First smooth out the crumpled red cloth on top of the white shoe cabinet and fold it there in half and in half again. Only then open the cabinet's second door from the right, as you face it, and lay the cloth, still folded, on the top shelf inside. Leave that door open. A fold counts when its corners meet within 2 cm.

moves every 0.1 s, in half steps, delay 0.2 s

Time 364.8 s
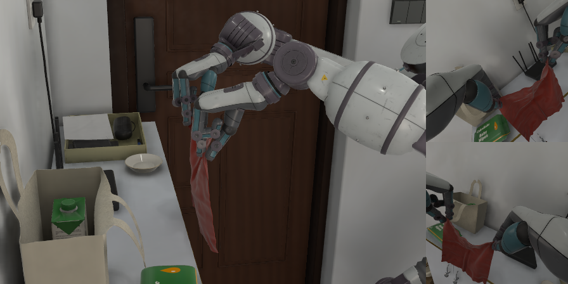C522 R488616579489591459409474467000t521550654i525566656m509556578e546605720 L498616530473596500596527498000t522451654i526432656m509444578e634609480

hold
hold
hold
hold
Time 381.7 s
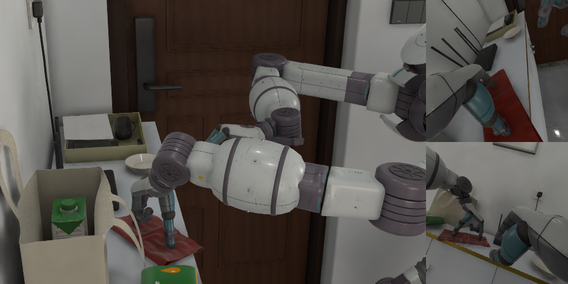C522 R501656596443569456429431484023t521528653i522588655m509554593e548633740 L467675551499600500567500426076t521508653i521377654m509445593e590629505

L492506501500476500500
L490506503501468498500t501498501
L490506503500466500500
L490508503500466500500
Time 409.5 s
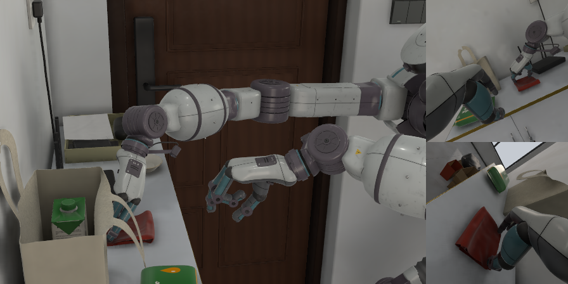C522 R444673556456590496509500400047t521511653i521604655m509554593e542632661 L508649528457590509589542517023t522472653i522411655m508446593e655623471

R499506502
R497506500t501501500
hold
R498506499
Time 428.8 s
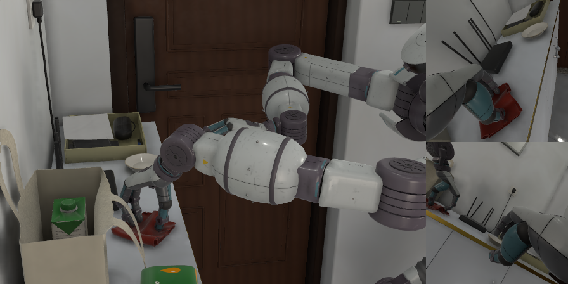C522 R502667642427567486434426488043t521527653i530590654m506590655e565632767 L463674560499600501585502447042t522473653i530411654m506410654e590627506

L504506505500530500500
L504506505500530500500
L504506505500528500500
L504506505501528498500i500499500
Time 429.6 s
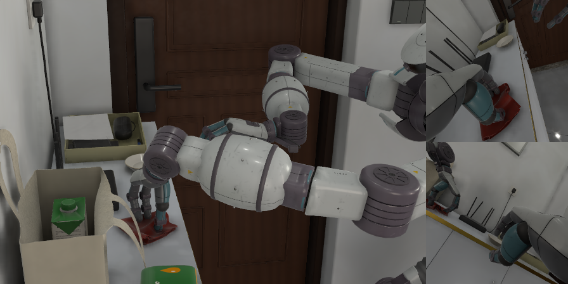C522 R502667642427567486434426488043t521527653i530590654m506590655e565632767 L465675563499600501555502416042t522474653i529411654m506411654e584634512

L504506511500528500500
L504506511501528498500
L503506510501522498500
L501506508500516500500
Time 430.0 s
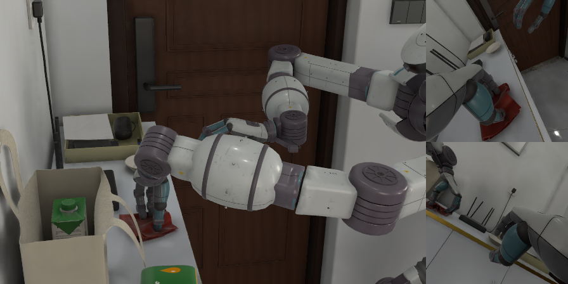C522 R502667642427567486434426488043t521527653i530590654m506590655e565632767 L466675565499600501536502407043t521475653i530411654m506411654e580635517

L502504504
hold
hold
hold
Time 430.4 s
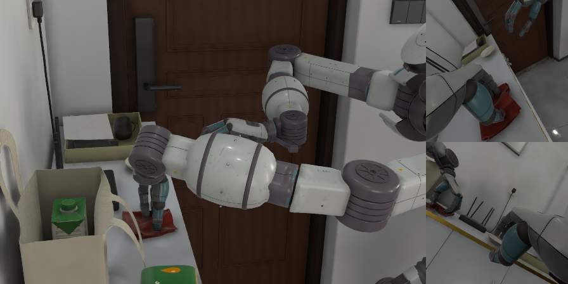C522 R502667642427567486434426488043t521527653i530590654m506590655e565632767 L467675566499600501527501404043t521475653i529411654m506411654e578636521

Lt500501500i500499500m500499500
Lt500503500i500496500m500496500
Lt500505500i500493500m500493500
hold
Lt500505501i500495500
Lt501505501i500497500
L499504504t501505501i501497500
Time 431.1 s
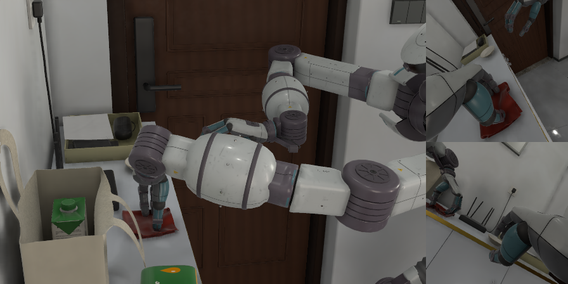C522 R502667642427567486434426488043t521527653i530590654m506590655e565632767 L467675566499600501527501404050t521477652i530406654m506406654e578636521

L498506509t501505501i500499501
L498506519
L498504532
L498504542
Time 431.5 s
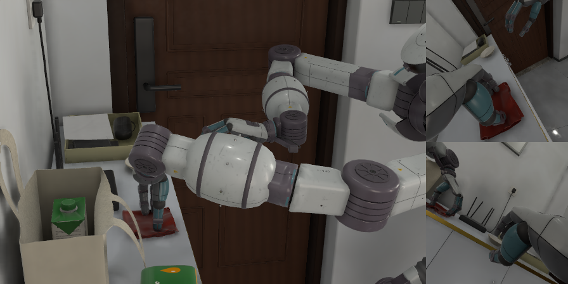C522 R502667642427567486434426488043t521527653i530590654m506590655e565632767 L467674567499600501527501404057t521481653i530403654m506404654e577636521

L497504543t501498500
L496504545i501500499
L494504546t501497499
L493504548t501497499
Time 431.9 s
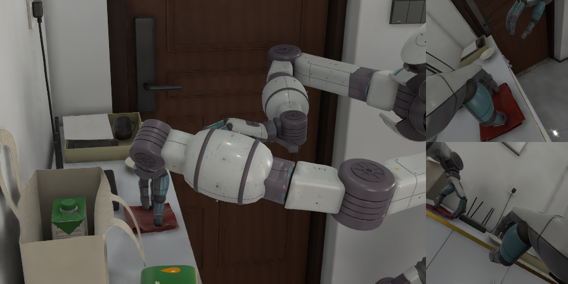C522 R502667642427567486434426488043t521527653i530590654m506590655e565632767 L466674574500600501527501404060t521484654i530403655m506404654e576636523

L493504548t500496499i500503500
L492504547t500494500i499505500m500502500
L490502548t500492500i499507500m500503500
L492502549
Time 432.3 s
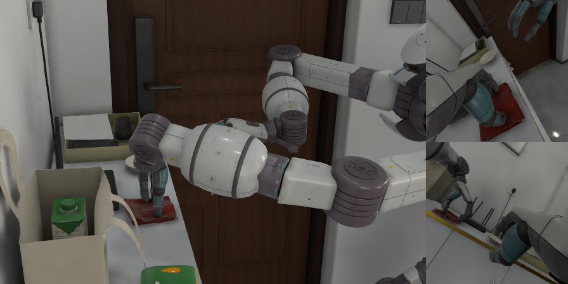C522 R502667642427567486434426488043t521527653i530590654m506590655e565632767 L465674584500600501527501404057t522482653i530404654m506404654e573637528

L492504549t500496500m500502500
L493504548m500502500
R500500500 L492504547t500499500
L492504547
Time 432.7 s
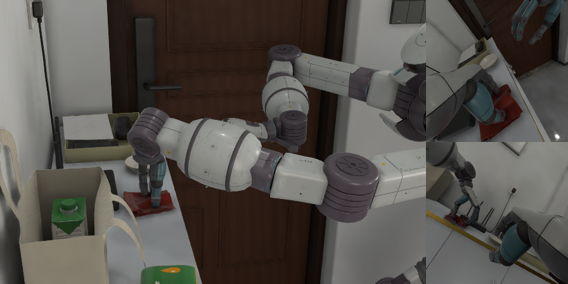C522 R502667642427567486434426488043t521527653i530590654m506590655e565632767 L463674594500600501527501404046t521475653i529411654m506407654e570637533

L492504547m500501500
L492504547t501500500
L493504545
L495504536
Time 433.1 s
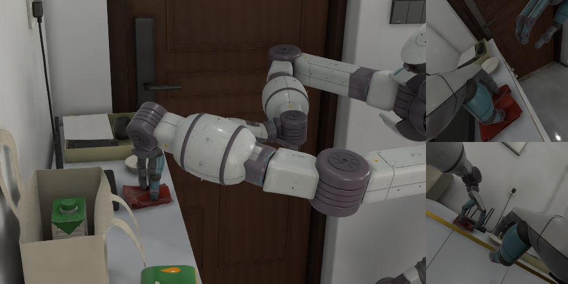C522 R502667642427567486434426488043t521527653i530590654m506590655e565632767 L461674604500600501527501404045t521475653i529411654m506409654e567637540

L496504525
L496504515
hold
hold
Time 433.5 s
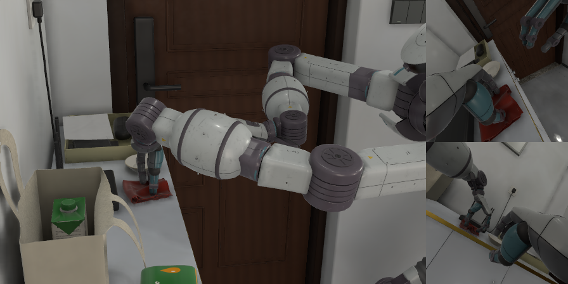C522 R502667642427567486434426488043t521527653i530590654m506590655e565632767 L460674611500600501527501404046t522476653i529411654m506410654e565637545

hold
Lt499500500
Lt500501500i500497500m500498501
Lt500504500i500493500m500494500
Lt500505500i500492500m500493500
Lt500505500i500494500m500494500
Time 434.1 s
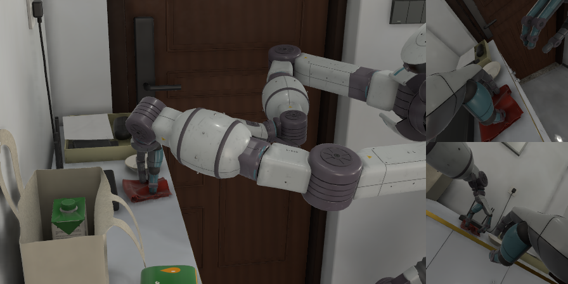C522 R502667642427567486434426488043t521527653i530590654m506590655e565632767 L460674612499600501527501404046t522477653i529411654m506409654e565637545

Lt500505500
Lt500505500
hold
hold
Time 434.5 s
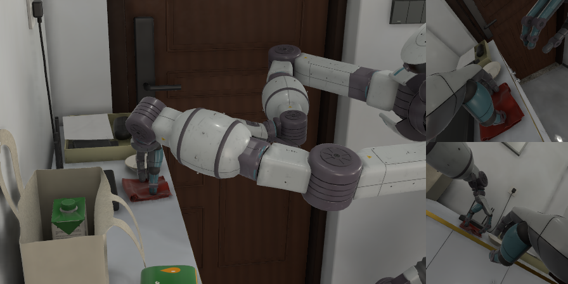C522 R502667642427567486434426488043t521527653i530590654m506590655e565632767 L460674612499600501527501404057t522480653i530403654m506402654e565637545

Lt500503501
Lm499499501
Lt500502501
hold
Lt500501500
L498496499
L500486497
R499504502 L501472498
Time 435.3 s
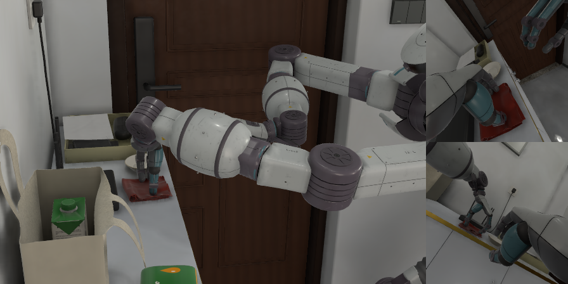C522 R502667642427567486434426488043t521527653i530590654m506590655e565632767 L460674612499600501527501404060t521483654i530403654m505402655e565637545

R501510506500502503500 L501460498500498500500t500498499i500502500m500503499
R502530514498504509500e500522503 L501456496500490500500t500494499i500504500m501506499
R501554521497504513500e502538501 L502458491500482500500t500491500
R500576530498506519500e503556502 L501462486498476499500t500496500i500505500m500505500
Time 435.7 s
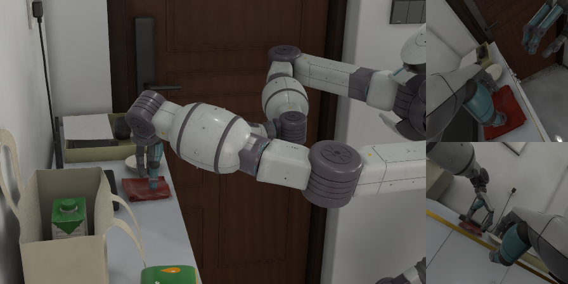C522 R501668642426566487435425488043t521527653i530590654m506590655e565633767 L460669612500600502528502404061t521483653i530403654m505402655e565635546

R500588536497508523500e503564502 L502464484498472499500t500497500i500504500m500504500
R499592537497508523500e504568501 L502466484500470500500t500497500i500504500m500504500
R499588534497508523500e501564493 L503474482500468500500i500504500m500505500
R498582532498508522500e499558489 L502478478500466500500t500497500i500504500m500504500
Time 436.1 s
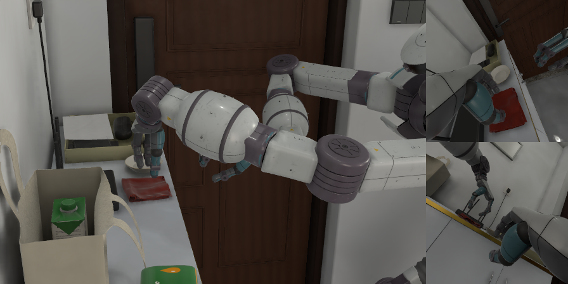C522 R501680647419558488443418492043t521527653i530590654m506590655e566644768 L460661610500600501541501409048t521477653i529408654m506408654e567630540

R498576526499508517500e497554485 L503482477500466500500t500496500i500504500m500503500
R496574525499508517500e495550484 L503486477500466500500t500496500
R496572525499508517500e495548481 L502484478500466500500t500501500i500499500m500499500
R496568525501508516500e502556484 L502486481500468500500t500494499i500504500m500503500
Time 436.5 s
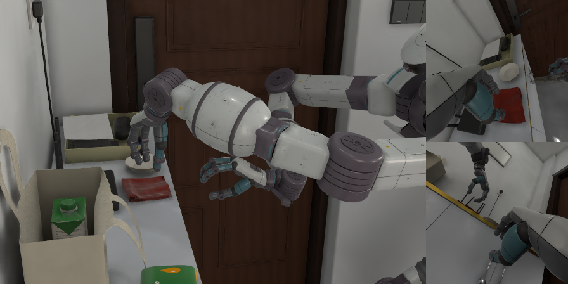C522 R500699655410542493458409497043t521527653i530590654m506590655e566657767 L461655605500600500565500424039t521473653i529413654m506414654e572625532

R497562523499508514500e513566493 L502486481500470500500t500499500i500501500m500501500
R498546519499506512500e514554495 L503490487500478500500t500496500i500502500
R499530512499502507500e505526496 L502492491500486500500t501490498i500505499m500503499
R499514504 Lt500500501i500499500m500499500
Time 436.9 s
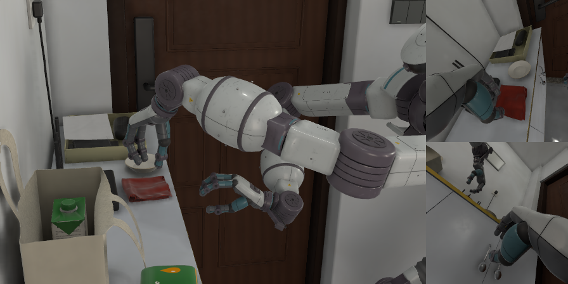C522 R499713661405531498469405499043t521527653i530590654m506590655e567669764 L461652601500600500582500442033t522469653i529416654m506416654e575620527

R500504500 Lt500503501
Lt499506501
hold
hold
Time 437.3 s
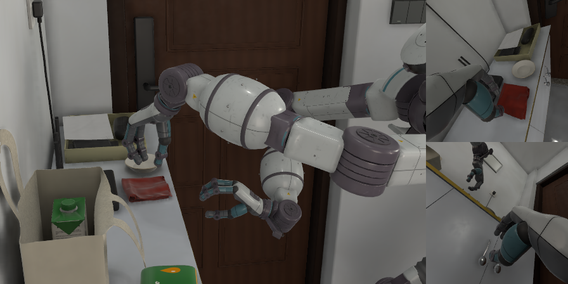C522 R499717662404528498472404500043t521527653i530590654m506590655e568672763 L461651599500600500585500447031t522467653i529416654m506416654e576619526

R497502500
R488508503500500503500
R475520506501498506500
R456536511499494507500
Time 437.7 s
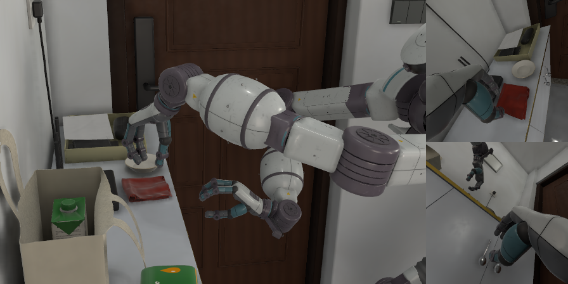C522 R499717662404527498473404500043t521527653i530590654m506590655e567672763 L461651600500600500585500447034t521470653i529415654m506415654e576619526

R442546516501492508500e494512485
R441546515501494508500e489512479
R444536510499494507500e489512479
R454524504e489508481
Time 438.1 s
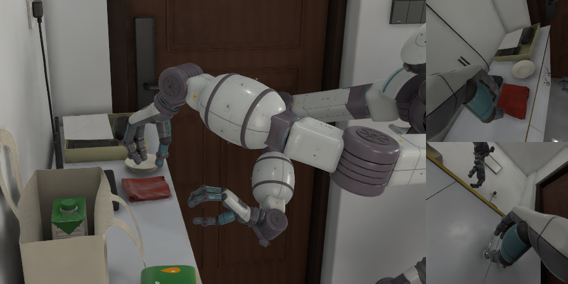C522 R488725665402521495479402498043t521527653i530590654m506590655e567675761 L461651600500600500585500447034t521470653i529415654m506415654e576619526

R460512502
R466508499
R470506497
R477504497
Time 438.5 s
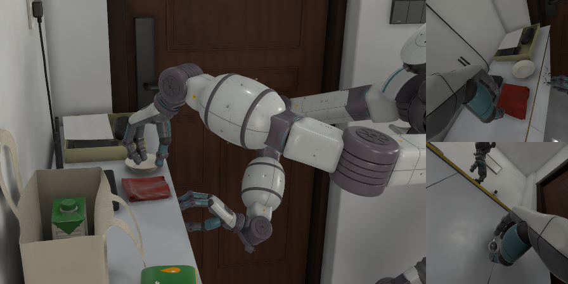C522 R478730665402519493481402498043t521527653i530590654m506590655e564677757 L461651600500600500585500447034t521470653i529415654m506415654e576619526

R486502499
R494502501
L500500500
R500500500
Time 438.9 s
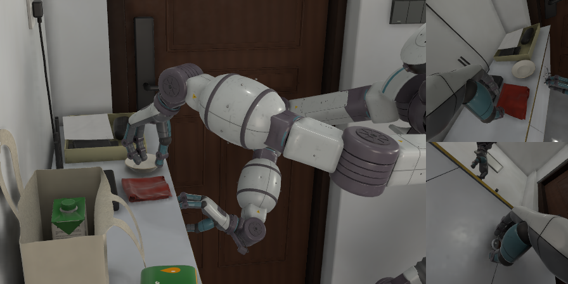C522 R474730665402519493481402498043t521527653i530590654m506590655e563678755 L461651600500600500585500447034t521470653i529415654m506415654e576619526

hold
hold
R498500499
R497500500
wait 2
R497500500
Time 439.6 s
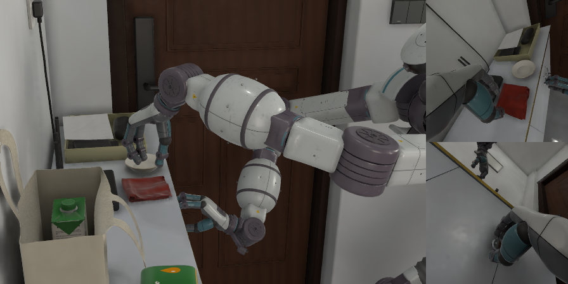C522 R473730665402519493481402498043t521527653i530590654m506590655e563678755 L461651599500600500585500447034t521470653i529415654m506415654e576619526

Rt500502500i500499500m500498500
Rt500506500i500496500m500494500
hold
Rt500505500i500496500m500494500
Rt500504500i500496500m500494500
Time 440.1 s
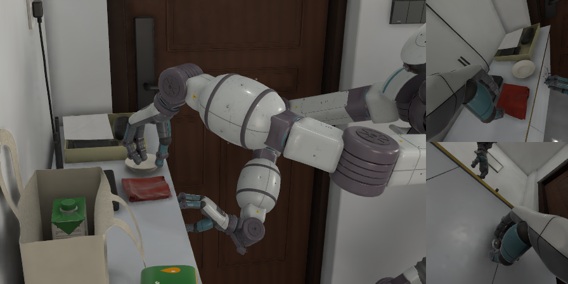C522 R473730665402519493481402498039t521529653i530589654m506588655e563678755 L461651599500600500585500447034t521470653i529415654m506415654e576619526

Rt500504500i500496500m500494500
Rt500504500i500496500m500494500
Rt500501500i500496500m500494500
Rt500499500i500496500m500499499
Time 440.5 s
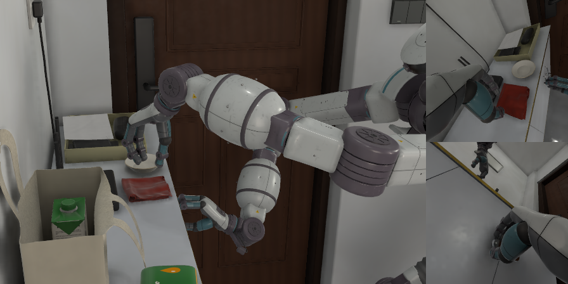C522 R473730665402519493481402498028t522534653i530584654m506581655e563678755 L461651600500600500585500447034t521470653i529415654m506415654e576619526

R497502500i500495500
Ri500495500
Rt500502500i499500500m500499500
R498502499t501514497i499493498m500495499
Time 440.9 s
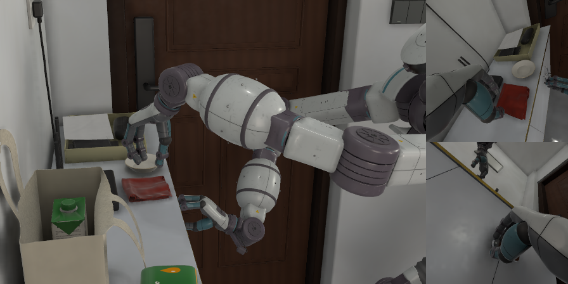C522 R473730665402519493481402498024t522534653i530579655m506578655e563678755 L461651600500600500585500447034t521470653i529415654m506415654e576619526

Rt502526492i499485495m500490497
R497500500t503533488i500479492m501487495
R497500500
Rt503532488i500479492m501487495
R497500500
hold
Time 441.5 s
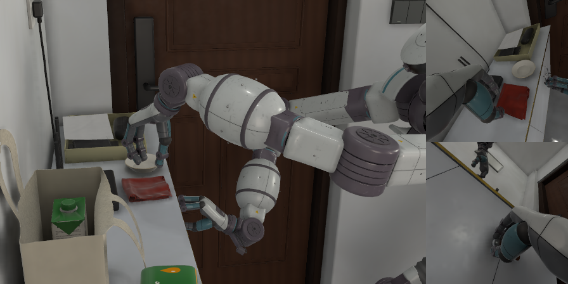C522 R472731665402520493481402498019t522538653i531577654m506577655e563678754 L461651600500600500585500447034t521470653i529415654m506415654e576619526

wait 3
R502500501
R506500499500502503500m501486494
R513498500500504503500
R527498498499504502500
R546498496499508502500
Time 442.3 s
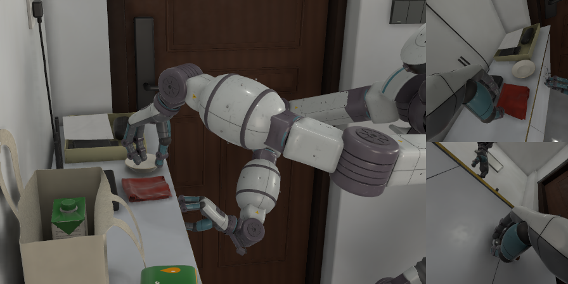C522 R473731665402519494481402498018t522538653i532576654m505577655e563678754 L461651599500600500585500447034t521470653i529415654m506415654e576619526

R562498492500512503500e504516495
R574498486500516503500e506526492
R579498480499518502500e521550496
R584498474499520502500e534570496
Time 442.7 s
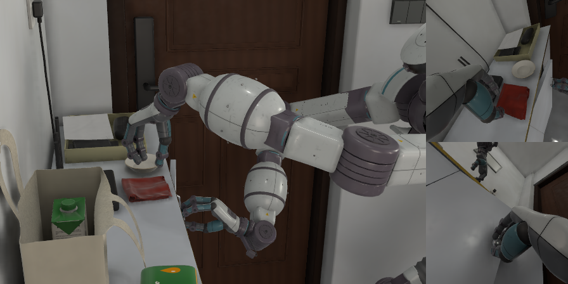C522 R483731664402519501481402500018t521538653i532576654m504577654e565681755 L461651600500600500585500447034t521470653i529415654m506415654e576619526

R584498469500520503500e538580487
R581500464500518503500e537584478
R577500459500518503500e539586469
R574500454500518503500t504528490i497483494e542590459
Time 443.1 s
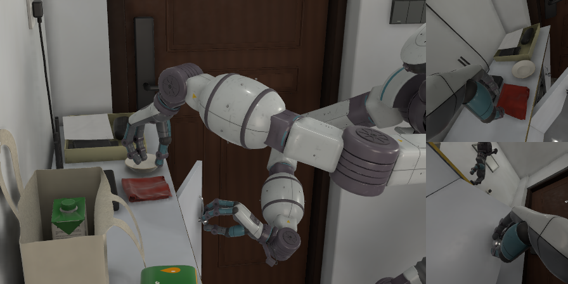C522 R499731661403519514481402503018t521538653i532575654m504577654e571694753 L461651600500600500585500447034t521470653i529415654m506415654e576619526

R572500450500520503500t505531488i497482493m502486494e545592449
R568500444500520503500i498482493e545592439
R564500441500518503500e550590432
R559502437500518500500m502486494e554588423
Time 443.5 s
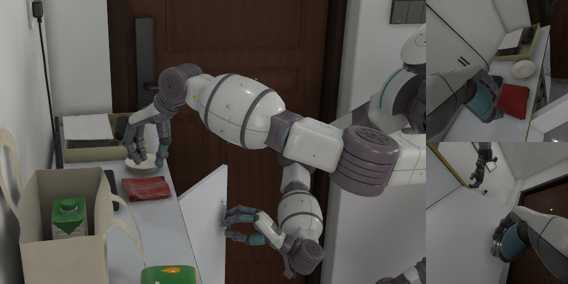C522 R517731650406519530482402506017t522539653i530575654m504577654e580713745 L461651600500600500585500447034t521470653i529415654m506415654e576619526

R556502434500518500500t503528490i498484494m502487495e559584414
R551502428500518500500t502530489i498482493m502487494e562580407
R546502424502518501500m502485494e567576397
R538504421502518501500m502487494e570568390
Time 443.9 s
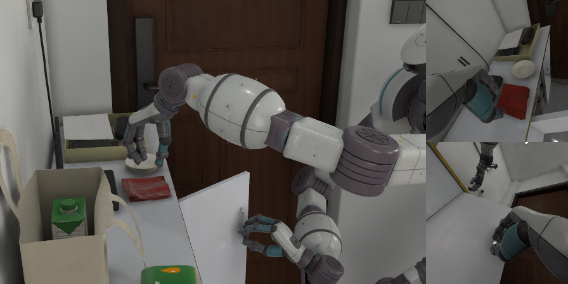C522 R530731637412519543483402509010t526545651i530573654m504578655e591732728 L461651600500600500585500447034t521470653i529415654m506415654e576619526

R534504420502518501500e573558387
R527504420502516501500t499524490i500481493m503484494e574548385
R522504423500514500500e573536390
R515504441501510498500e563524412
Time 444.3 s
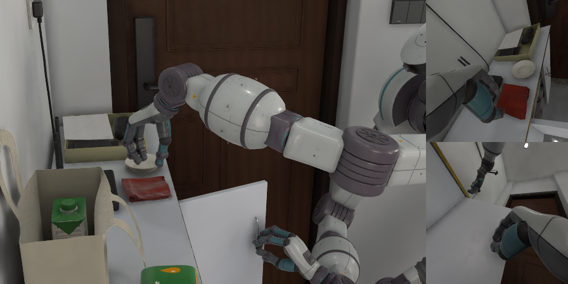C522 R539731621419518556485402511007t527548651i530573653m504578656e607747704 L461651600500600500585500447034t521470653i529415654m506415654e576619526

R508504461501506498500e550516442
R503504482e528508474
Re510504497
hold
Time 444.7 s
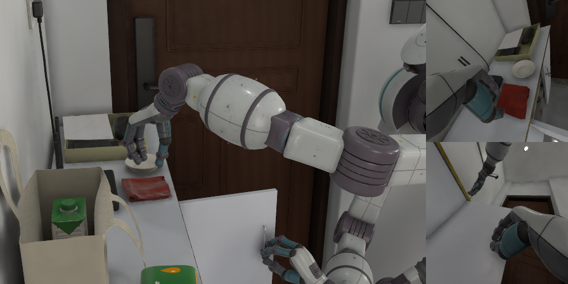C522 R542731611425519563487402513006t529549651i532571654m505578656e620753684 L461651599500600500585500447034t521470653i529415654m506415654e576619526

hold
R500500500500500500500
hold
hold
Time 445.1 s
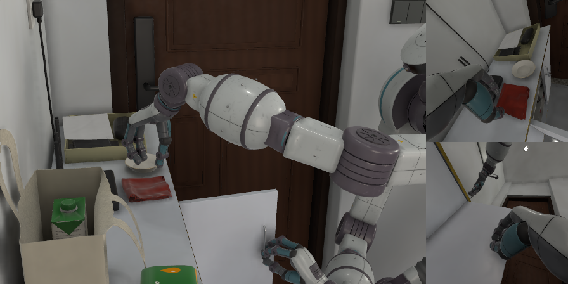C522 R542731610424518563487402513006t529549651i532571654m505578656e621754683 L461651599500600500585500447034t521470653i529415654m506415654e576619526

hold
R500500500500500500500
hold
hold
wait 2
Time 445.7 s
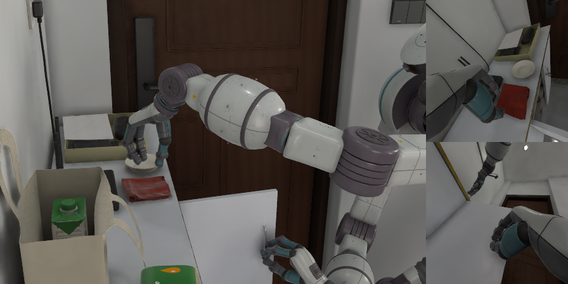C522 R542730611425519563487402514006t528548651i532571654m505577656e621753682 L461651600500600500585500447034t521470653i529415654m506415654e576619526

Rt496518493i497487494m501488494
Rt494501499i498500498m501499497
Rt493482502i499514501m501508498
Rt494477502i500518501m502510499
Rt495475502i499519502m501512499
Rt498489501i499509501m501510500
Rt500497500i499502500m501509500
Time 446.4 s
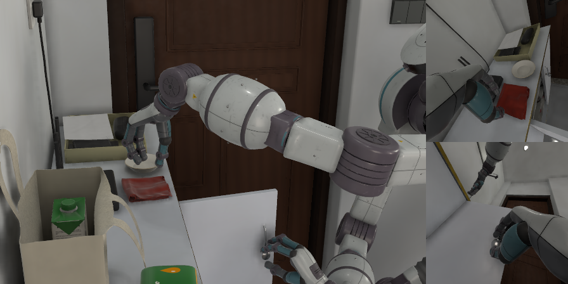C522 R542731610425519563487402514027t523535653i531582654m505583654e621754683 L461651600500600500585500447034t521470653i529415654m506415654e576619526

Rt500502500
R502500497
R506502492501496498500t500501500m500502501e521506496
R517504488502496497500e543512490
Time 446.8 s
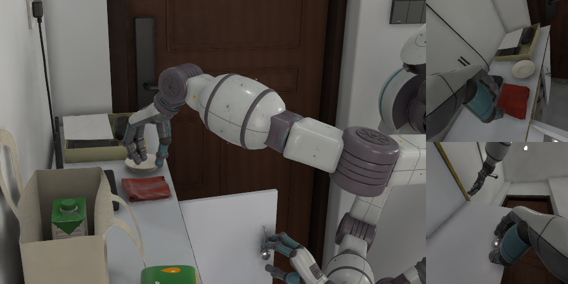C522 R542731610425519563487402513046t521525653i530591655m506593654e621753683 L461651600500600500585500447034t521470653i529415654m506415654e576619526

R534502486m500498500e559514485
R550500488501498498500m500496500e573516484
R562500495e569514495
R569500503
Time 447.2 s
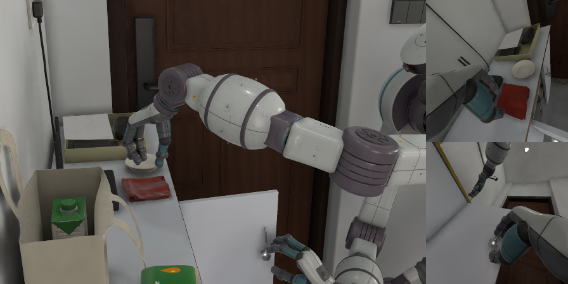C522 R547731608424519562485402512046t521526653i530591654m506594654e629755680 L461651599500600500585500447034t521470653i529415654m506415654e576619526

R568498510498498499500 Lt500499500i500499500
R556498528 Lt500495500i500503500m500503500
R536496551500496497500 Lt500494500i500504500m500504500
R512494575500490497500 Lm500504500
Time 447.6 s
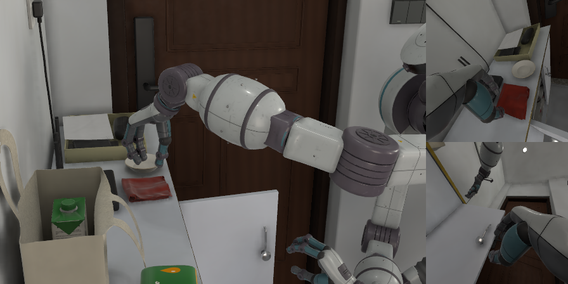C522 R562731609423521561483402513045t521526653i530591654m506591655e642758682 L461651600500600500585500447034t521469653i529415654m506415654e576619526

R492490595498486499500e502498615 Lt500496500i500504500m500504500
R476488600498484499500e500490621 Lt500496500i500504500m500504500
R462486592498480499500e520486612 Li500504500m500504500
R446482580498474499500e508478610 Lt500496500i500504500m500504500
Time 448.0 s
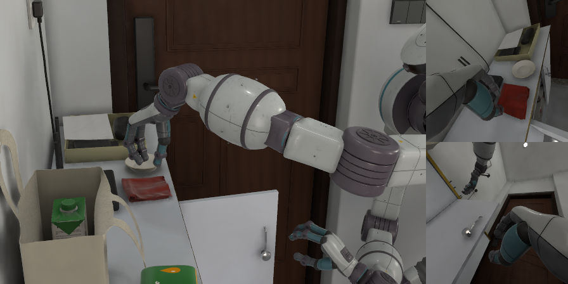C522 R563729626419523554480403512045t521526653i530591654m506591655e647759700 L461651599500600500585500447023t522463653i529420654m506420654e576619526

R430478565500470500500e471468616 Lt500496500i500504500m500504500
R417474552500466500500 L498502503500502500500t500496500i500504500m500504500
R413472544500464500500t500499500i500501500 L495508506500508500500t500496500i500504500m500504500
R414466532500464500500t500495500i500504500m500504500 L491514511500516500500t500496500i500504500m500504500
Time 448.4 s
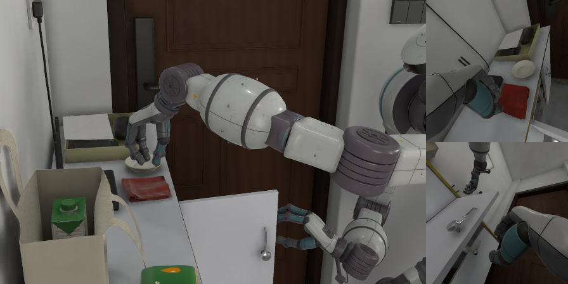C522 R550725641410524536477403508045t521526653i530591654m506591655e645754725 L461651600500600500585500447013t522458653i529425654m506425654e576619526

R417462519500464500500t500492500i500507500m500507500e434444588 L489520517500526500500t500496500i501504500m500504500
R419460510500464500500t500490500i500509500m500510500e432442579 L484526523500532500500t499496500i501505500m500505500
R418458508500464500500i500507500e432438571 L482528527500536500500t499496500i500505500m500505500
R418456505497466500500e435436564 L482528527500536500500t500496500i500505500m500505500
